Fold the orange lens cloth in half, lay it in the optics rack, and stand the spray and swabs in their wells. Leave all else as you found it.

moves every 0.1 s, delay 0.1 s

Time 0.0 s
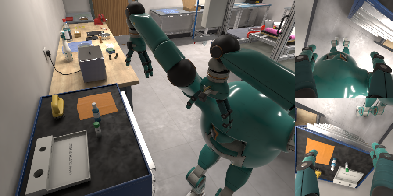C537 R490590433500600500568500427126t500425646i512574647m488574647e528568380 L551600364500600500432500573126t500575645i512426647m488426647e597563309

hold
R501497500 L500497500
R501490501e503490502 L501490501e494499499
R502482502499500501500e505480504 L502482502499500501500e492494499
R502475502e506475505 L502475502e495487502
R502472502499500501500e505475506 L502473502499500501500e497484504
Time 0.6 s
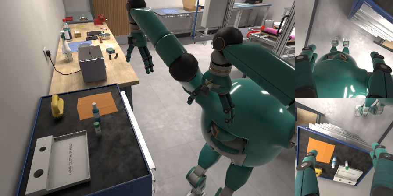C537 R491584433499600499568500427126t500425646i512574647m488574647e530563381 L552594364499600499432500573126t500575645i512426647m488426647e595562309

R501473502e506475507 L501473501e500482505
R501477501e507477506 L501476501e503481505
R501480500e508479505 L500480501e504482505
R500481500e509479506 L500481500e506481506
R499480500e510479508 L500480499e507482507
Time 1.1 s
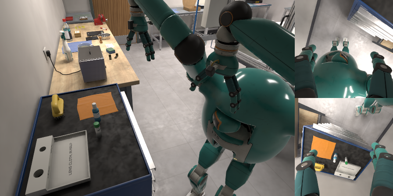C537 R491570434498600498568500427126t500425646i512574647m488574647e534550385 L552580365498600499432500573126t500575645i512426647m488426647e596552312

R498483499e509482507 L499484498e506486506
R497492496501500499500e507490505 L497492497501500499500e504494505
R495500495502500498500e505496502 L495500496502500498500e502500502
R496502497 Le501501501
R498504498 L498505498
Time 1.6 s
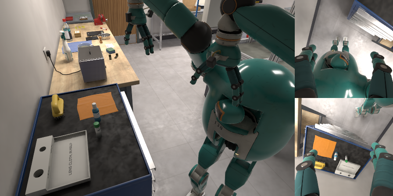C537 R490565433500600500568500427126t500425646i512574647m488574647e538541389 L551575364500600500432500573126t500575645i512426647m488426647e599546315

hold
hold
hold
B501498499
B502495498
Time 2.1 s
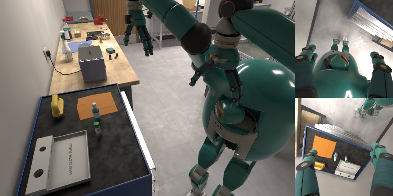C537 R490565433500600500568500427126t500425646i512574647m488574647e538542388 L551575364500600500432500573126t500575645i512426647m488426647e598547314

B503491497
B504487495
B506483494
B507479493
B508476491
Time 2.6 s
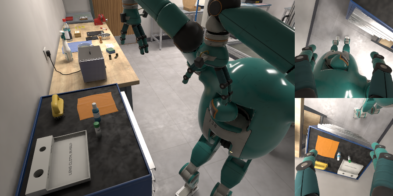C537 R484565438500600500567500426126t500425646i512574647m488574647e533542392 L544575368500600500433499574126t500575645i512426647m488426647e592547317

B508474490
B509471490
B510469489
B511467488
B512465487
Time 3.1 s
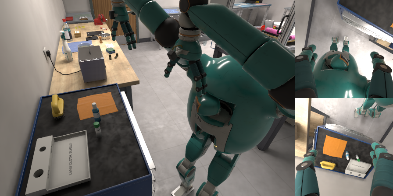C537 R471565452500600500564500423126t500425646i512574647m488574647e518542403 L528575379500600500436500577126t500575645i512426647m488426647e575547326

B512463487
B512462486
B513462486
B513462486
B512463486
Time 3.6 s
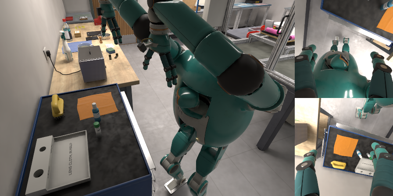C537 R455565470500600500560500420126t500425646i512574647m488574647e499542418 L508575395500600500440500580126t500575645i512426647m488426647e552547339

B512463487
B512464487
B512465487
B511467488
B510469489
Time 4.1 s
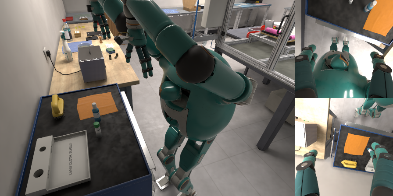C537 R439565488500600500556500417126t500425646i512574647m488574647e482542435 L489575410500600500444500583126t500575645i512426647m488426647e530547352

B509472490
B508475491
B507478492
B507480493
B506484494
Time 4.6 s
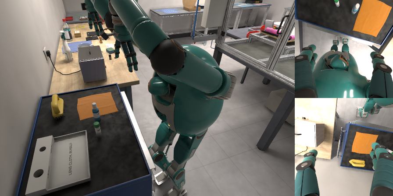C537 R430565502500600500553500415126t500425646i512574647m488574647e469542448 L476575422500600500447500585126t500575645i512426647m488426647e514547363

B504488495
B503492497
B501495498
hold
hold
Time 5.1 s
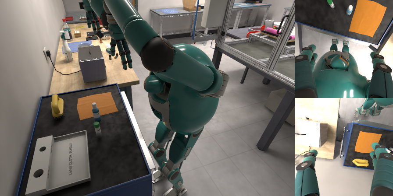C537 R426565507500600500552500414126t500425646i512574647m488574647e464542453 L471575426500600500448500586126t500575645i512426647m488426647e508547368

hold
hold
hold
hold
hold
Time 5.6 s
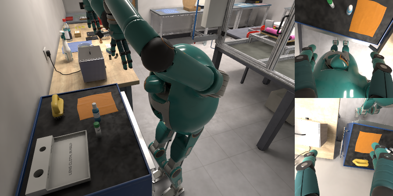C537 R426565507500600500552500414126t500425646i512574647m488574647e464542453 L472575426500600500448500586126t500575645i512426647m488426647e508547368

hold
R500503497500498500500 L498502500500503500500
R499505495500496500500t500504501i500497501m500497501e509496496 L496504500500506500500t500496501i500503501m500503501e500499501
R499504496500496500500t500501500i500501500m500501500e516488499 L496503500t500499500i500501500m500501500e501499500
Rt500503501i500497501m500497501e518483503 L499500500e501499500
Rt500499499i500500499m500500499e519482506 Le501499500
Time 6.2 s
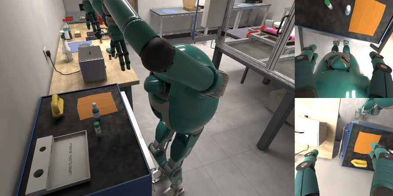C537 R426566505500600500555500417126t500427646i512573647m488573647e468540452 L470576426500600500453500588126t500573646i512428647m488428647e508547368

Re520482506
R500502499500499500500t500501500i500501500m500501500e517485506 L498502500500503500500t500498501i500502501m500502501
R499506495500496500500t500501500i500499500m500499500e513492501 L496505500500506500500t500493502i500505502m500505502e500500500
R499509492500493500500t500502501i500498501m500498501e510497497 L494507501500509500500t500497501i500502501m500502501e501498501
R499511491500491500500t500508503i500493502m500493502 L492508500500511500500t500490503i500508502m500508502e501498501
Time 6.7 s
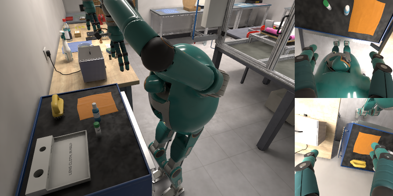C537 R426567504500600500558500418126t500428646i512572647m488572647e477532455 L470577427500600500457500590125t500571646i512429647m488429647e508547368

R499510490500490501500t500503500i500498500m500498500 L492508501500512500500t500499499i500502499m500502499e502496502
R499512489500490500500t500509502i500493502m500493502 L491509501500512500500e501496503
R499513488500490500500t500498498i500501499m500501499 L490510501500513500500t500502497i500500498m500500498e501497503
R499513488500489500500t500500498i500499498m500499498 L490510502500515501500t500500499i500499500m500499500e500497504
R499514488500488500500t500499498i500500498m500500498 L489510502500515501500t500489502i500508502m500508502e498500504
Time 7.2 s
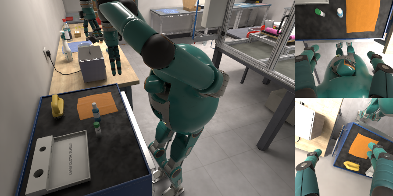C537 R425574499500600500572500430114t500435648i512566648m488566648e480533451 L465582427501600500478500598117t500568646i512433647m488433647e508545370

R499516487500488500500t500503499i500498499m500498499 L488512501500515500500t500497500i500502500m500502500e494506503
R499515486500488500500t500504500i500496500m500496500 L488512500500516500500t500491502i500507501m500507501
R498515486500488500500t500504500i500495500m500495500 L489513500500517500500t500502498i500498498m500498498
R498515486500487500500i500495500m500495500 L488512501500517500500t500500499i500501499m500501499
R499516486500487500500t500502500i500495500m500495500 L487512501500517501500t500501499i500501499m500501499
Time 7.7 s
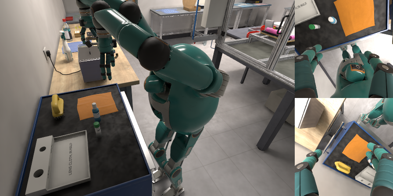C537 R425582491500600500586500449108t500438646i512562647m488562647e483536447 L459589428501600500509500600104t500560647i512439648m488439648e505548372

R499516486500487500500t500502500i500495500m500495500 L488513501500516501500t500497499i500503499m500503499
R498516485500487500500t500502500i500495500m500495500 L488514501500517500500i500503499m500503499
R498517485500487500500t500503500i500495500m500495500 L487514501500517500500t500497500i500504500m500504500
R498517486500487500500t500503500i500496500m500496500e507502496 L487513501500517500500t500498500i500505500m500505500
R499516486500487500500t500508500i500495500m500495500e506501495 L488512501500517500500t500492500i500505500m500505500
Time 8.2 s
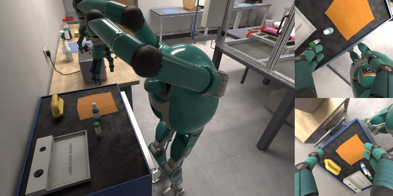C537 R424591483500600501596500472097t500441646i512555647m488555647e486540442 L452596428500600500541500591099t500558645i512442646m488442646e500555374

R499515487499487500500t500503500i500496500m500496500e504507492 L488512501500517500500t500498500i500505500m500505500
R498514486499487501500t500505500i500495500m500495500e502510491 L488512501500516501500t500493500i500505500m500505500
R498516486500487500500t500502500i500496500m500496500 L488513501500516500500t500499500i500505500m500505500e495508505
R499513487500488500500t500503500i500495500m500495500 L489510501500516500500t500493500i500505500m500505500
R500513488500489500500t500503500 L490510502500515501500t500499500i500505500m500505500
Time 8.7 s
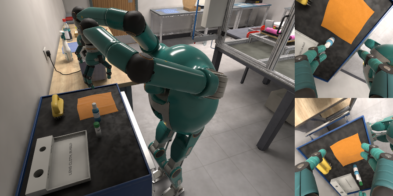C537 R423600476500600500600500497084t500448646i512548646m488548646e488543439 L445603429501600500567499574084t500551646i512450646m488450646e495561376

R500517488500489500500t500504500i500495500m500495500 L489514501500514500500t500493500i500505500m500505500
R498513488500489500500t500504500 L489510500500514500500t500499500i500505500m500505500
R498511489500490500500t500504500i500496500m500496500 L490510500500513500500t500498500i500505500m500505500
R499511490500491500500t500503500 L491510501500512501500t500498500i500504500m500504500
R500510491500491500500t500503500i500497500m500497500 L492508501500511501500t500497500i500504500m500504500
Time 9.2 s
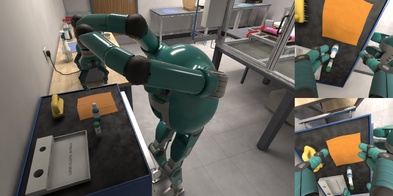C537 R422607469500600501598500518073t500453646i512543646m488543646e490546437 L439609429501600500585499553073t500547646i512457646m488457646e493565380

R500510492500492500500t500503500 L493507501500510500500t500497500
R499509492499493500500t500504500i500497500m500497500 L494507501500509500500t500496500i500503500m500503500
R499508493499494500500t500505500 L494506501500508500500t500495500
R500505495500496500500t500503500i500497500m500497500 L496504500500506500500t500498500
R500502498t500509499i500493499m500493499 L498502500t500492499i500507499m500507499
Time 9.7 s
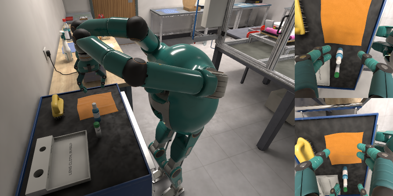C537 R422613464500600500595500532064t500458646i512539646m488539646e490548435 L435613430500600500593500536063t500542646i512461646m488461646e491568382

Rt500501500i500499500m500499500 Lt500497500i500502500m500502500
Ri500502500m500502500 Lt500499500i500499500m500499500
Lt500502500
R500503500t500499500i500501500m500501500 L500503500
R500508500 L501508499
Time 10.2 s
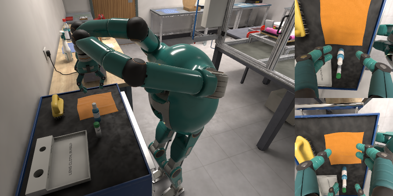C537 R422613464500600500594500533059t500461646i512537646m488537646e490548435 L435613430500600500594500534058t500538645i512463646m488463646e491568382

R500513500t500503499i500498500m500498500 L501513499t500499500i500501500m500501500
R500516500t500507499i500495500m500495500 L500515499t500499500
R500519499t500502500i500499500m500499500 L500519500t500498500
R500520499 L500521500t500494499i500504500m500504500
R500522500i500500501m500500501 L500523500t500498500i500502500m500502500
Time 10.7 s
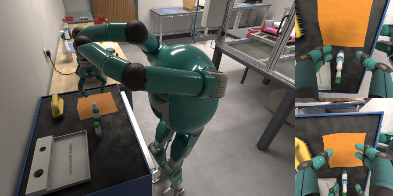C537 R422620464500600500594500533053t500465645i512535646m488535646e489551433 L435620430500600500594500534057t500538645i512463646m488463646e490572380

R500523500 L500523499t500493500i500506500m500506500
R501524499t500502500i500498500m500498500 L500524499t500501500i500501500m500501500
R500523499t500506499i500496499m500496499 L500524499t500501500
R500522499t500502500i500498500m500498500 L500524499
R501522499 L500523499
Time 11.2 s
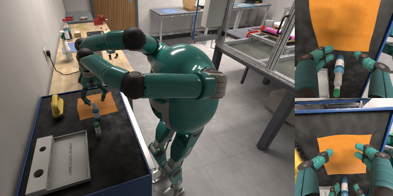C537 R422633464500600500594500533051t500466645i512534647m488534647e487557431 L435633429500600500594500534050t500534645i512467646m488467646e489579378

R501521499500499501500 L501521500t500498500i500502500m500502500
R500520499e496506499 L500518500t500494500i500504500m500504500
R500517500t500501500i500499500m500499500 L500516499t500499500i500501500m500501500
R500514500 L500515499
R500510500 L500511500
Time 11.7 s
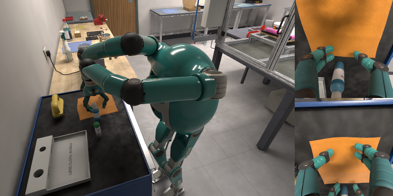C537 R422644463500600500594500534049t500467645i512533647m488533647e485561430 L435644429500600500594500534045t500531645i512469646m488469646e489585377

hold
hold
L500500500
hold
R500501499
R500502499 L500502499
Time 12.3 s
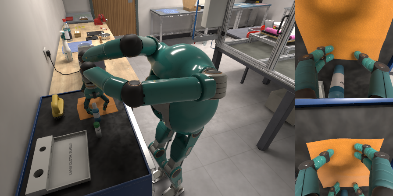C537 R422647463499600500594500534048t500467645i512533647m488533647e484562429 L435647429500600500594500534048t500533645i512468646m488468646e489586377

R500503500 L500503499
R500503500 L499503499
R500503500 L499502500
hold
hold
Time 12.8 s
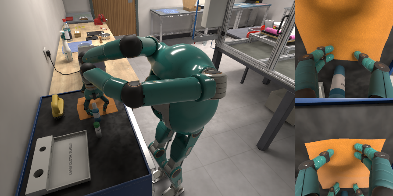C537 R422648463500600500594500534048t500467645i512532647m488532647e484563429 L435648428500600500594500534048t500533645i512468646m488468646e489587377

R500501500 L500502500
R500502500 L500503500
Lm500500501
Li500500501
hold
Lt500500501
Ri500499500m500499500 Lt500498500i500502500m500502500
Rt500506499i500495499m500495499 Lt500494499i500505499m500505499
Rt500511497i500491498m500491498 Lt500487497i500510498m500510498
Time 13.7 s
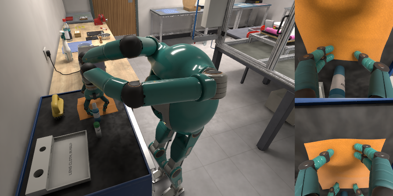C537 R422648463500600501594500534048t500467645i512532647m488532647e484563429 L435648428499600500594501534047t500533645i512468647m488468647e489587377

Rt500514497i500489498m500489498 Lt500484496i500513497m500512497
Rt500509498 Lt500490498i500509499m500508499
Rt500492503i500506502m500506502 Lt500497500i500504500
Rt500489503i500509502m500509502 Li500501501m500501501
Rt500493502i500506502m500506502 Lt500502501i500500501m500500501
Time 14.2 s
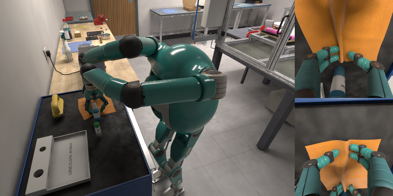C537 R422649463500600500594500534027t500478643i512522645m488522645e484563429 L435649428500600500594500534020t500518642i512481644m488480644e489587377

Rt500498500i500503501m500503501 Lt500504502i500498502m500498502
Lt500507503i500494502m500495502
Lt500509502i500492502m500492502
Lt500508501i500492501m500492501
Lt500507501i500493501m500493501
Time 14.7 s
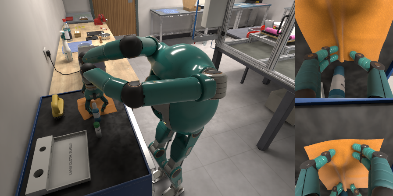C537 R422648463499600500594500534040t500471645i512528646m488528646e484563429 L435649429500600500594500534029t500524645i512478646m488478646e489587377

Lt500505501i500494501m500494501
Lt500504501i500495501m500495501
Rt500502500i500498500m500498500 Lt500502500i500498500m500498500
Rt500505499i500496499m500496499 Lt500494498i500505499m500504499
Rt500502500i500498500m500498500 Lt500486496i500511498m500511498
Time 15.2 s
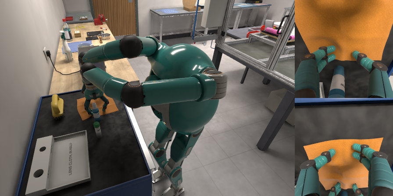C537 R422648463500600500594500534039t500471645i512528646m488528646e484563429 L435648429500600500594500534040t500530645i512472646m488472646e489587377

Rt500505499i500496499m500496499 Lt500479493i500516496m500516496
Rt500511497i500491498m500491498 Lt500479492i500517495m500517495
Rt500519493i500485496m500485496 Lt500508504i500495503m500495503
Rt500518493i500486496m500485496
Rt500509498i500492499m500491499 Li500489504m500489504
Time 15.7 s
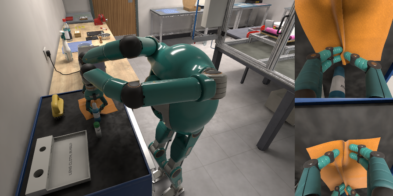C537 R422649463500600500594500534016t500485642i512517644m488518644e484563429 L435649428500600500594500534005t500510640i512488643m488487643e489587377

Rt500487506i500509504m500508504 Lt500504502i500495502m500495502
Rt500484507 Li500497501
Ri500509503 Lm500498501
Rm500505501
Ri500503501m500504501
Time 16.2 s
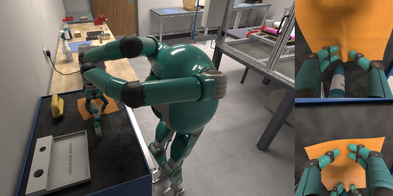C537 R422648463499600500594500534022t500480645i512519646m488518646e484563429 L435648429500600500594500534026t500522645i512479646m488479646e489587377

Rt500501500i500499500m500500501 Lt500497499i500502500m500502500
Rt500506498i500496499m500495499 Lt500491497i500507498m500507498
Rt500511496i500492497m500491497 Lt500485494i500511496m500511496
Rt500511496i500491497m500491497 Lt500486495i500511497m500511497
Rt500513495i500489497m500489497 Lt500487495i500511497m500511497
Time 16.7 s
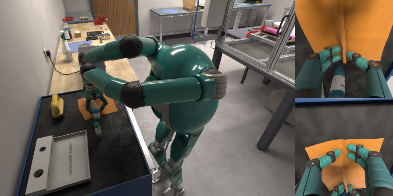C537 R422649463500600500594500534010t500487642i512514644m488513644e484563429 L435649428500600500594500534007t500511641i512487644m488487644e489587377

Rt500509497 Lt500493498
Rt500510497i500491498m500492498 Lt500494498i500507498m500506498
Rt500505499i500495499 Lt500496499i500504499m500504499
Rt500490506i500507504m500507504 Lt500493498i500506498m500506498
Li500506498
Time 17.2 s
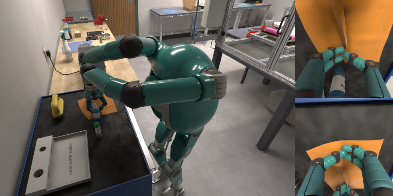C537 R422649463499600500594500534000t500497640i512505643m488505643e484563429 L435649428500600500594500534000t500505640i512493643m488492643e489587377

Rt500493504i500505503m500505503 Lt500487493i500512495m500512495
Rt500504499i500497499m500497499 Lt500487493m500513495
Rt500511495i500492497m500492497 Li500512495
Rt500513494i500490496m500490496 Lt500488494m500512495
Rt500517491i500486494m500486494 Lt500481489i500517492m500518492
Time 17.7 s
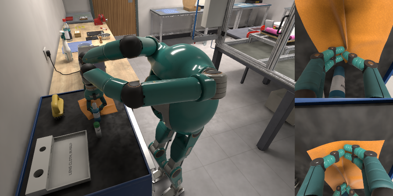C537 R422649463499600500594500534000t500496642i512506644m488505644e484563429 L435649428500600500594500534000t500505641i512494644m488493644e489587377

Rt500521487i500482491m500482491 Lt500479487i500518491m500519491
Rt500494505i500503503m500503503 Lt500478486i500519490m500520490
Rt500495505i500502503m500501503
Rt500497504i500500503
Rt500501502i500498501m500497501
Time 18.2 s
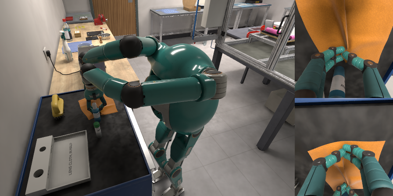C537 R422649463499600500594500534000t500495644i512505646m488504646e484563429 L435649428500600500594500534000t500504641i512494644m488494644e489587377

Rt500503501i500496501m500496501
Rt500507497i500494498m500494498
Rt500520488i500483491m500484491
Rt500530479i500475485m500475485
Rt500530478i500474484m500475484
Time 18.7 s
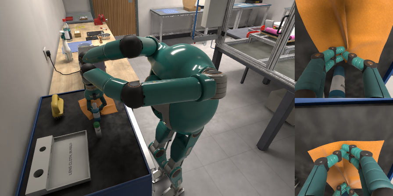C537 R422648463499600500594500534000t500499644i512502646m488501646e484563429 L435649428500600500594500534000t500504641i512494644m488494644e489587377

Ri500476485m500476485
Rt500523482i500480487m500480487
Rt500518486i500485491m500485491
hold
Rt500518487i500485491m500485491
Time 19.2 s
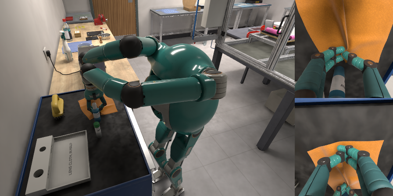C537 R422649463500600500594500534000t500509639i512493642m488493642e484563429 L435649428500600500594500534000t500504641i512494644m488494644e489587377

Rt500517488i500484490m500484490
hold
hold
hold
hold
hold
hold
hold
Rt500516487
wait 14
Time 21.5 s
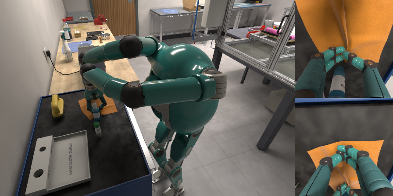C537 R422649463499600500594500534000t500511639i512492642m488492642e484563429 L435649428500600500594500534000t500504641i512494644m488494644e489587377

hold
hold
hold
hold
hold
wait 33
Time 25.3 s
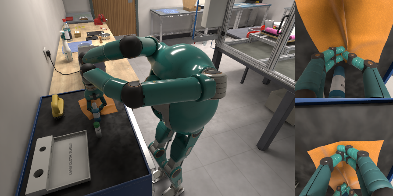C537 R422649463499600500594500534000t500511639i512492642m488492642e484563429 L435649428500600500594500534000t500504641i512494644m488494644e489587377

hold
hold
hold
hold
hold
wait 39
